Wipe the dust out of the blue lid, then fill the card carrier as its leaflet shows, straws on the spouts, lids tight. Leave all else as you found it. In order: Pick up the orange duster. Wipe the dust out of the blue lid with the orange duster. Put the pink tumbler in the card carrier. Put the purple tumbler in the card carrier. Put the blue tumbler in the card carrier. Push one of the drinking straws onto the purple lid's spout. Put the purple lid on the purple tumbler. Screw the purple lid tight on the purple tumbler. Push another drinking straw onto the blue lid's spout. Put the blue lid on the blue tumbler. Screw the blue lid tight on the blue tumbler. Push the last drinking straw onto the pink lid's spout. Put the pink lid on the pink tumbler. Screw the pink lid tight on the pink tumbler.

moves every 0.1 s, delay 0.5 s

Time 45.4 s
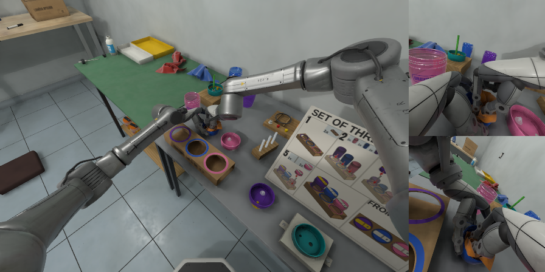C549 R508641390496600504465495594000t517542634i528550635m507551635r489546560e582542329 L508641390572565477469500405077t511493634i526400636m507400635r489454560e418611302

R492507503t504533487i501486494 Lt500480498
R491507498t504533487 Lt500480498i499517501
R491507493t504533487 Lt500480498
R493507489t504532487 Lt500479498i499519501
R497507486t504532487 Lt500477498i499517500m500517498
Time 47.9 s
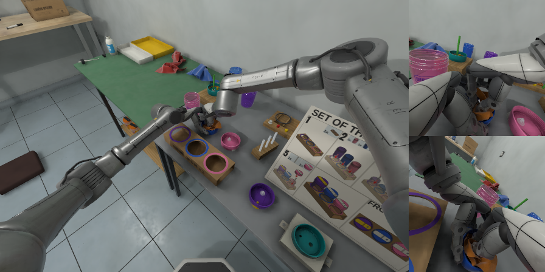C549 R504641391497600504466495594000t517539635i523550634m507547633r489546560e577542330 L507641391572566477469500405077t511494634i526401635m507401635r489454560e417611302

R515506502t504531487e503502500 Lt502475499
R513506507t504531487 Lt501476499
R508506510t504531487 Lt502474498i499514500
R505506511t504531487 Lt502474497m499515498
R503506509t504531487 Lt502474497
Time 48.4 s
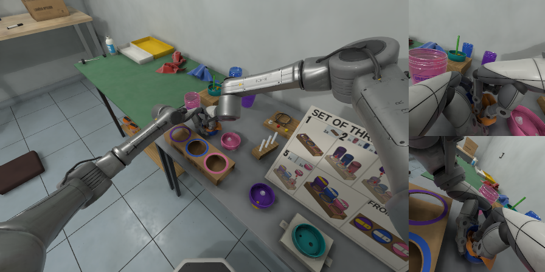C549 R507641387496600504466495594000t517539635i523551635m507548633r489546560e581541330 L507641390572565477469501405077t511494634i526401635m507401635r489454560e417611302

Rt504532487 Lt501477498i499518501m500518499
Rt504532487 Lt501479498m500520498
Rt504532487 Lt500479498
Rt504532487 Lt500479498
R501506504t504532487 Lt500479498i499520500
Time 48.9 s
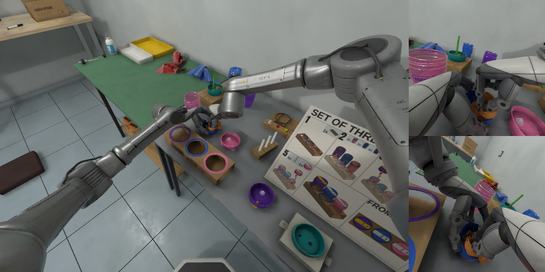C549 R510641391496600503466496594000t517539635i523551634m507547633r489546560e581540330 L507641391572566477470501405077t512491634i525398635m507398635r489454560e417611302

R497506507t504532487 Lt500479498
R493507507t504532487 Lt500479498
R491507504t504532487 Lt501477498i500518501m500519499
R490507499t504532486 Lt501477498
R490507494t504532486 Lt501477498m500518499
R493507490t504532486 Lt501477498
R496506486t504532486 Lt502475498i499516501
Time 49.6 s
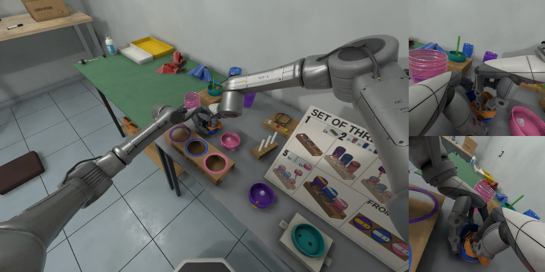C549 R509641392496600503466496594000t516538635i523550634m506546633r489546560e579541330 L506641392572566478470501405077t512491634i525397635m506397635r489454560e417611302

R501506485t504532487 Lt502475498i499514501m500515499
R506507487t504531487 Lt502473497i499514500m500515498
R511507490t504531487 Lt502473497
R513506494t504531487 Lt502473498
R514506499t504531487 Lt502473498
